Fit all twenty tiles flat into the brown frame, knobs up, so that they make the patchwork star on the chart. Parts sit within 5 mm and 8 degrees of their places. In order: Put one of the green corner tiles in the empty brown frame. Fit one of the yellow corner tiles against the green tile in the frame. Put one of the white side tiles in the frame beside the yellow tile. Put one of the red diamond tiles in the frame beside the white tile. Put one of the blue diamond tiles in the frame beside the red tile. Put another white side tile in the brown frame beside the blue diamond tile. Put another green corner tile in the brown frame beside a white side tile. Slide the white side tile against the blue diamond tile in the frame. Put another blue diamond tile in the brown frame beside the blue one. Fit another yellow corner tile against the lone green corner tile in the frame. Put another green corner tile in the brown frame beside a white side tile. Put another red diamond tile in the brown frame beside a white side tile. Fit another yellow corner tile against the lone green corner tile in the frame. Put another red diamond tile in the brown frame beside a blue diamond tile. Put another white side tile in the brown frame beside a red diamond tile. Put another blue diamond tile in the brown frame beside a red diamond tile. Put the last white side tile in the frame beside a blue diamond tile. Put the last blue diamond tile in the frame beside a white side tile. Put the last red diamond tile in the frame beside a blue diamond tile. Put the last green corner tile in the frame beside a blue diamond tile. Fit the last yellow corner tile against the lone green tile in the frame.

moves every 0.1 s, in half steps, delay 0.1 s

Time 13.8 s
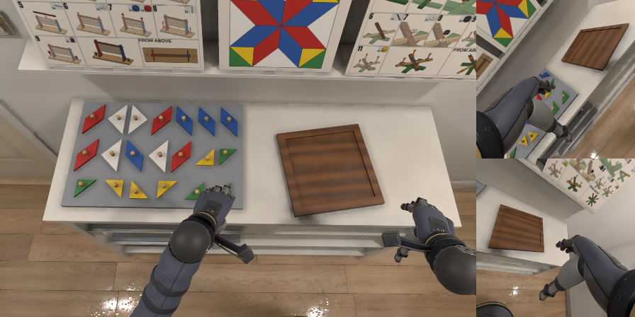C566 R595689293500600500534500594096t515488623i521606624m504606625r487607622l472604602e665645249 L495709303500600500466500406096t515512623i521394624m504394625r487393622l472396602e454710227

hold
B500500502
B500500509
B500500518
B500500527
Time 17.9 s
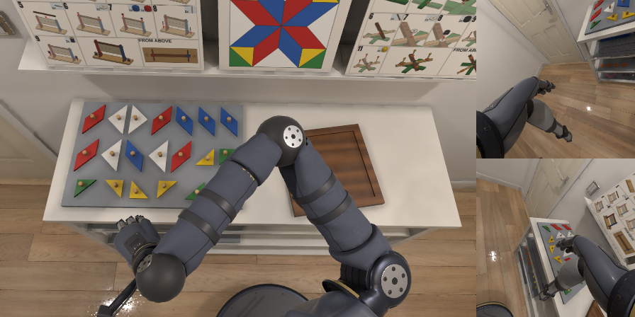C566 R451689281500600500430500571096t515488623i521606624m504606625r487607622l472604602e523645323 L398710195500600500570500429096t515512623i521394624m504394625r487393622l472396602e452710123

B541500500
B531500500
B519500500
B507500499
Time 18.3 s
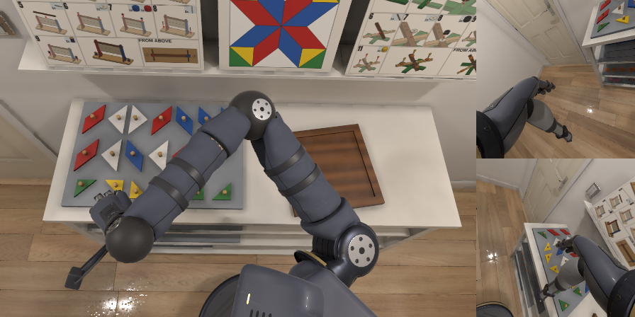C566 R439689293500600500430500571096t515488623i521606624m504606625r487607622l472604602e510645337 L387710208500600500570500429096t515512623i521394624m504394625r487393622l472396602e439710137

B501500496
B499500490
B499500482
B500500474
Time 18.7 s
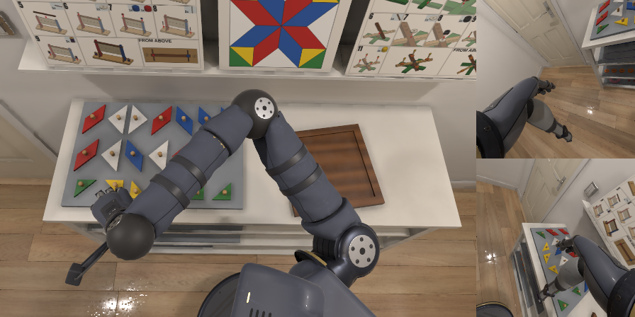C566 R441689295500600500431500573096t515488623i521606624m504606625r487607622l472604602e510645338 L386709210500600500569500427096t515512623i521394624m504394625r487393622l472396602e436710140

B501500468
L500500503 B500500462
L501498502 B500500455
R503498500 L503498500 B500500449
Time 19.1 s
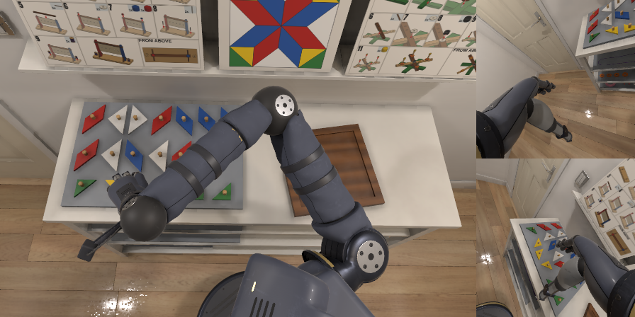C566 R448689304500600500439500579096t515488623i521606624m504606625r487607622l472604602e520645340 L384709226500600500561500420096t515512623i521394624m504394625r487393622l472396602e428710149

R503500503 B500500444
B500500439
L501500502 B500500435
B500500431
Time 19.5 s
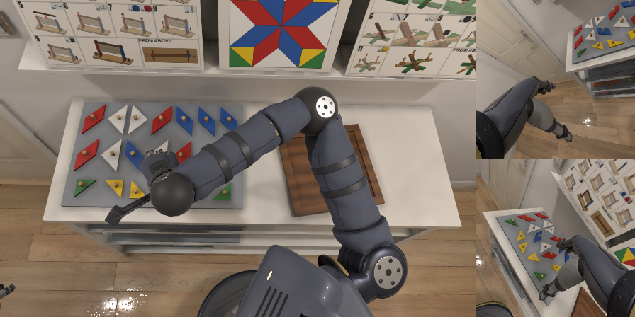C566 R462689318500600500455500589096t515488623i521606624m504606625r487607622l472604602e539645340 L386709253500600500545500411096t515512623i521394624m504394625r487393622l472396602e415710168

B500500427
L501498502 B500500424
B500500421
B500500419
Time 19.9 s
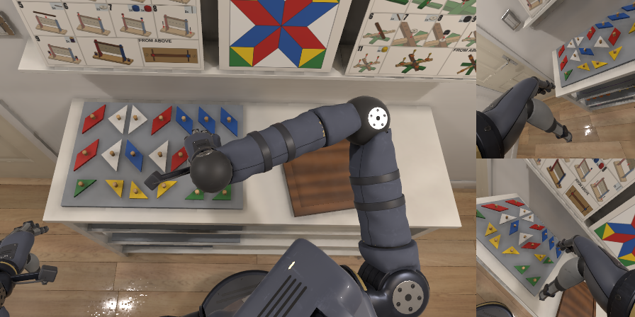C566 R484689332500600500476500597096t515488623i521606624m504606625r487607622l472604602e563645336 L395709285500600500524500403096t515512623i521394624m504394625r487393622l472396602e404710195

B500500418
B500500418
B500500418
B500500418
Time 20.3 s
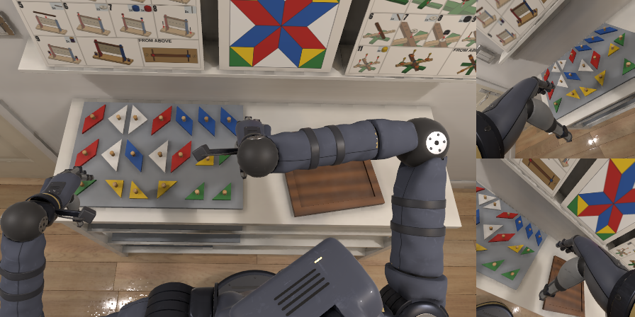C566 R511689340500600500501500600096t515488623i521606624m504606625r487607622l472604602e588645324 L413709318500600500499500400096t515512623i521394624m504394625r487393622l472396602e399710228

B500500419
B500500421
B500500424
B500500427
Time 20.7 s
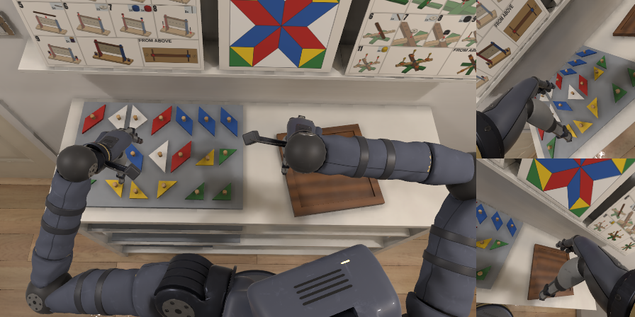C566 R538689342500600500526500597096t515488623i521606624m504606625r487607622l472604602e609645307 L438709344500600500474500403096t515512623i521394624m504394625r487393622l472396602e402710261

B500500431
B500500435
L499500498 B500500439
B500500444
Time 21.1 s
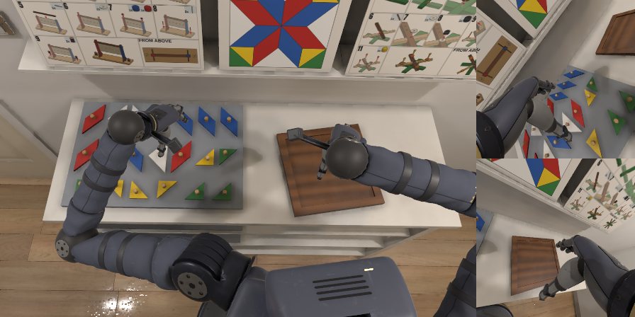C566 R561689338500600500546500589096t515488623i521606624m504606625r487607622l472604602e624645288 L463709361500600500454500411096t515512623i521394624m504394625r487393622l472396602e411710288

B500500450
B500500457
B500500463
B500500469
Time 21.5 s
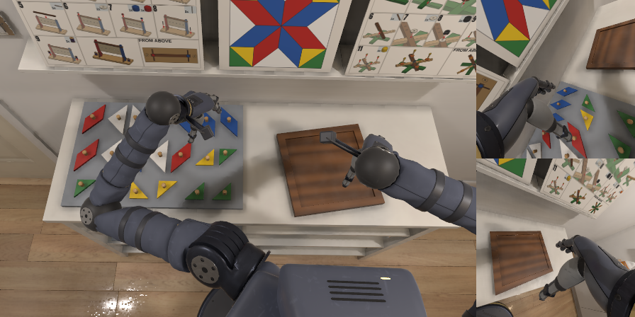C566 R576689332500600500558500581096t515488623i521606624m504606625r487607622l472604602e632645273 L483709370500600500442500419096t515512623i521394624m504394625r487393622l472396602e422710306

R497500500 L499500498 B500500475
B500500482
L497500500 B500500489
hold
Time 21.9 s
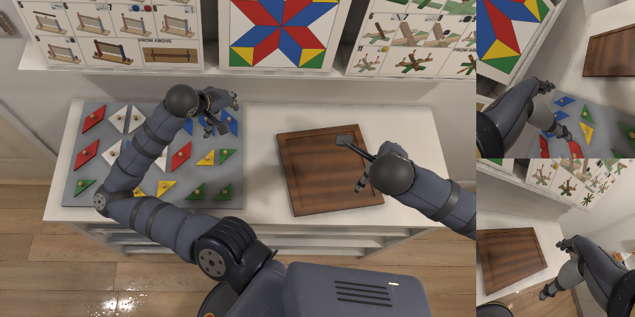C566 R583689328500600500564500577096t515488623i521606624m504606625r487607622l472604602e634645265 L493709373500600500436500423096t515512623i521394624m504394625r487393622l472396602e428710315

hold
B500500500
R500496500 L500496500
R502486499e500486500 L502486499e500486500
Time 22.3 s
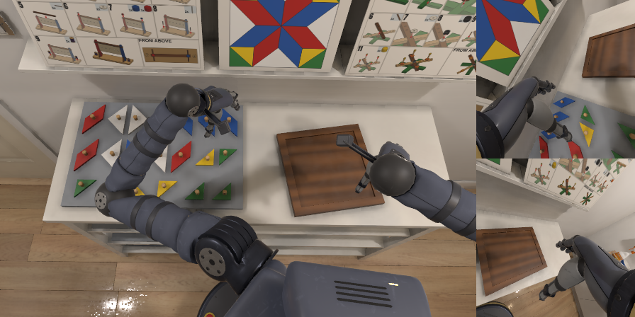C566 R583689328500600500564500577096t515488623i521606624m504606625r487607622l472604602e635645264 L493709373500600500436500423096t515512623i521394624m504394625r487393622l472396602e429710315

R502474499e500472500 L502474499e500472500
R500462500e500464500 L500462500e500462500
R499454498e499458498 L499454498e501458504
R499450498e499456498 L500450500e502456506
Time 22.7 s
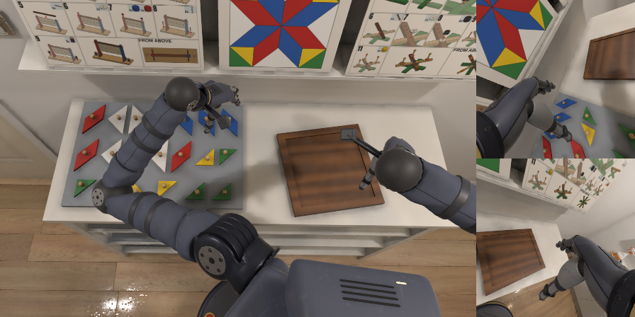C566 R583682328500600500564500577096t515488623i521606624m504606625r487607622l472604602e635640264 L493702373500600500436500423096t515512623i521394624m504394625r487393622l472396602e429705316

R500456500e500458500 L500456500e501458502
R500458500e500458500 L502458499e500458500
R502460499e500460500 L502458499e500458500
R502460499e500460500 L500458500e500458500
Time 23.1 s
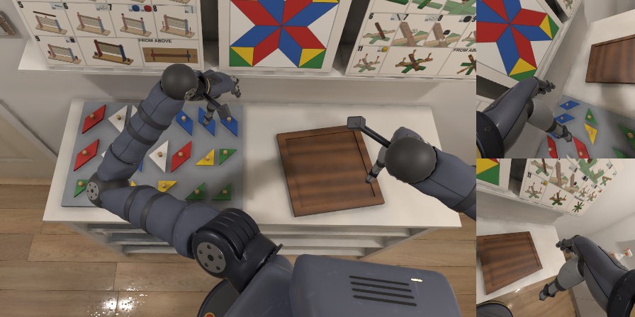C566 R583672328500600500564500577096t515488623i521606624m504606625r487607622l472604602e634630264 L493692373500600500436500423096t515512623i521394624m504394625r487393622l472396602e429695316

R500460500e500460500 L500460500e500460500
R500460500e500460500 L500462500e500460500
R500462500e500460500 L500462500e499462498
R500460500e500460500 L500460500e500460500
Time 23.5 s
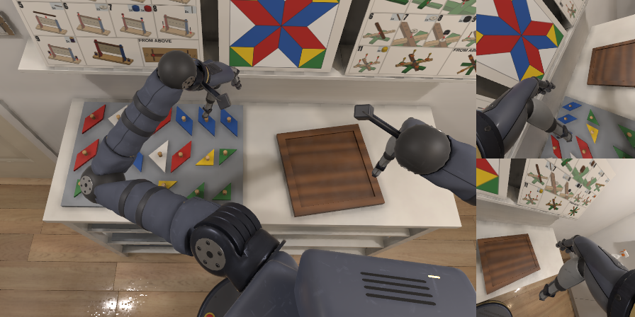C566 R583663328500600500564500577096t515488623i521606624m504606625r487607622l472604602e634621264 L493683373500600500436500423096t515512623i521394624m504394625r487393622l472396602e429686316

R502460499e500460500 L499460498e500460500
R502462499e500462500 L499462498e499462498
R500464500e500464500 L502464499e500464500
R500468500e501466502 L502468499e500466497
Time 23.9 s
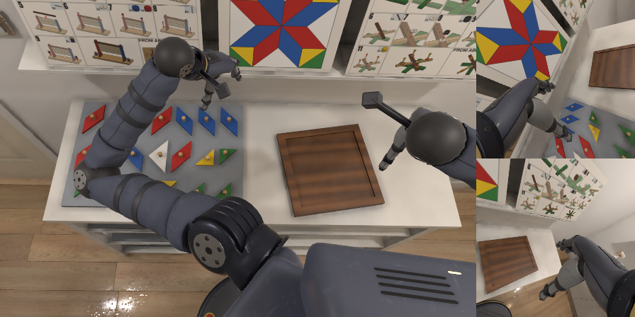C566 R584654328500600500564500577096t515488623i521606624m504606625r487607622l472604602e634612263 L493675373500600500436500423096t515512623i521394624m504394625r487393622l472396602e429677316

R500480500e503472503 L500480500e499472493
hold
hold
R500498500 L500498500
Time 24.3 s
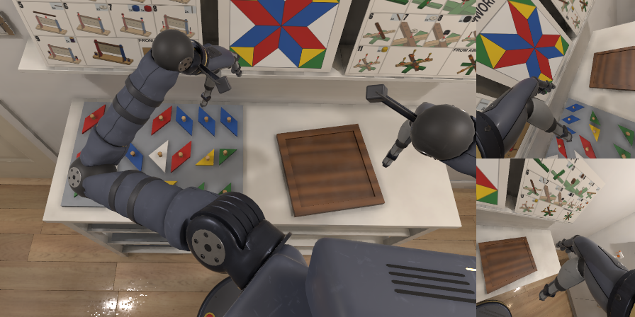C566 R583651328500600500564500577096t515488623i521606624m504606625r487607622l472604602e635607264 L493671373500600500436500423096t515512623i521394624m504394625r487393622l472396602e429672315

hold
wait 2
Lr500503501
Li501500500m501500500r500525500l501510505
Li502500500m502500500r501555484l504540505
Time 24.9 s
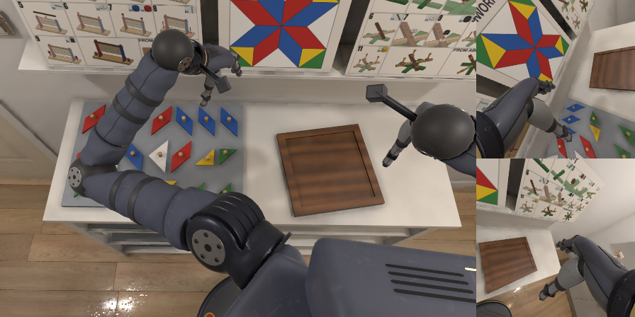C566 R583651328500600500564500577096t515488623i521606624m504606625r487607622l472604602e635607264 L493671373500600500436500423096t515512623i521394624m504394625r487394622l472396602e429672315

Li502500500r502559458l507562483
Lr502537446l506551456
Lr501512463l503524456
Ll500502474
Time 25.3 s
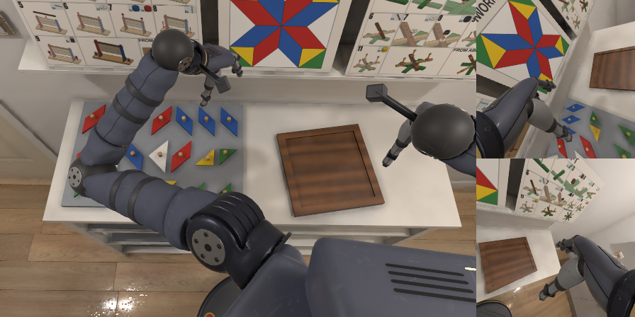C566 R583651328500600500564500577096t515488623i521606624m504606625r487607622l472604602e635607264 L493671373500600500436500423096t515512623i523395624m506394625r489459582l478459586e429672315

Lr501500496l500500494
Ll501500498
L499506498l501500498
L493518498498504501500l500499498
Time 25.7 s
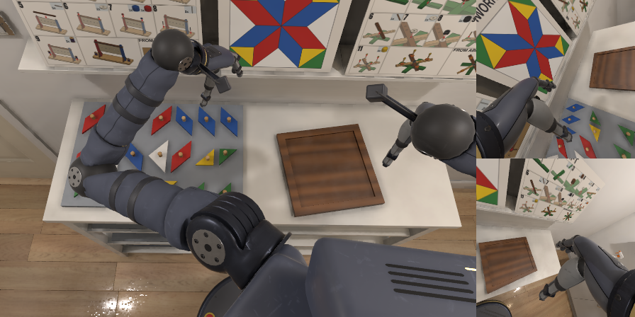C566 R583651328500600500564500577096t515488623i521606624m504606625r487607622l472604602e635607264 L493671373500600500436500423096t515512623i523394624m506394625r490460567l479462562e429672315

L485536495498506501500
L478554490497508500500
L473570484497512500500
L467584478497514500500
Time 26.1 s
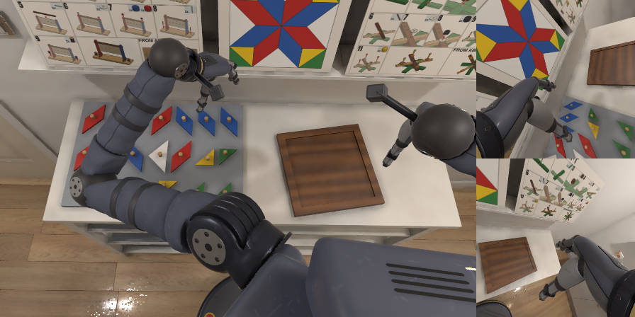C566 R583651328500600500564500577096t515488623i521606624m504606625r487607622l472604602e635607264 L490679372500600498433499426096t515512623i523394624m506394625r491460566l478461560e429677310

L465596469497514500500
L467602460497514500500
L468604451498516501500
L471604443500516500500
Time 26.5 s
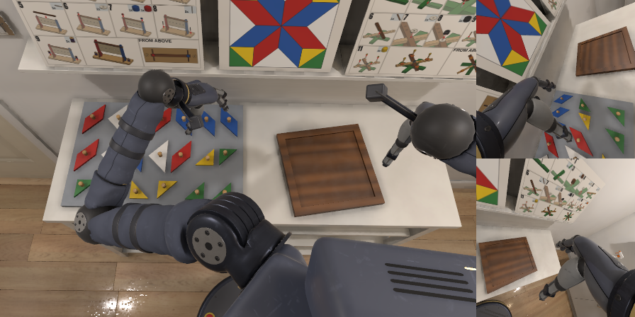C566 R583651328500600500564500577096t515488623i521606624m504606625r487607622l472604602e635607264 L483700365500600496425497434096t515512623i523394624m506394625r491460566l478461560e430689292

L476602436502514499500
L482594434502514499500
L484584434503512500500
L490574437503510500500e538514413
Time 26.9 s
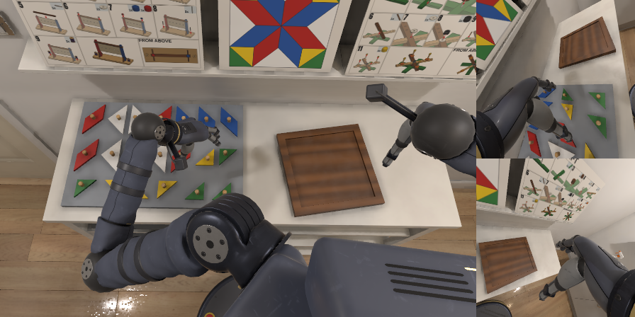C566 R583651328500600500564500577096t515488623i521606624m504606625r487607622l472604602e635607264 L477722351500600497418498443096t515512623i523394624m506394625r491460566l478461560e436696269

L495562443503508500500e539510426
L497548452503506500500e531504441
L500534463503506500500e523502456
L500520476
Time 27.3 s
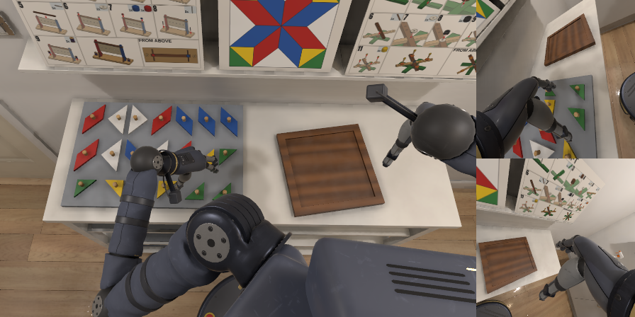C566 R583651328500600500564500577096t515488623i521606624m504606625r487607622l472604602e635607264 L475736339500600499414500448096t515512623i523394624m506394625r491460566l478461560e444698252

L499510490
R500500500
L500500500
hold
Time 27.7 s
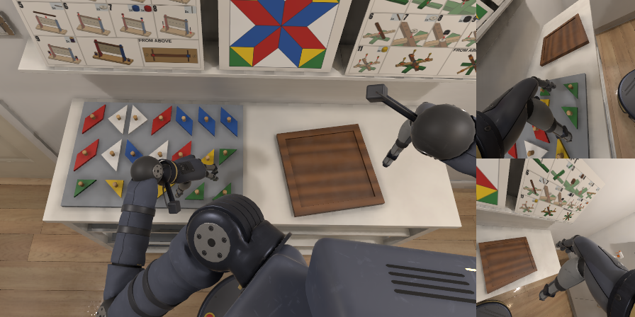C566 R583651328500600500564500577096t515488623i521606624m504606625r487607622l472604602e635607264 L475739336500600500414500450096t515512623i523394624m506394625r491460566l478461560e446698249

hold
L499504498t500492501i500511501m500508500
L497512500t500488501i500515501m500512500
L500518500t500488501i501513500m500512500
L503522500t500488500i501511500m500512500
